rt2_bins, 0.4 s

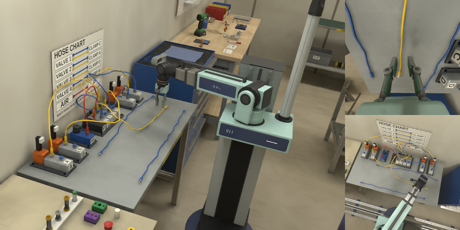R -147 -525 69, -1 0 -100, 6 -100 0, 26. Base. Camera 1712 34 1020, -86 -22 -46, -30 94 12

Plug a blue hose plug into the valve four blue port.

0 118 127 151 127 136 205 187 128 128 128
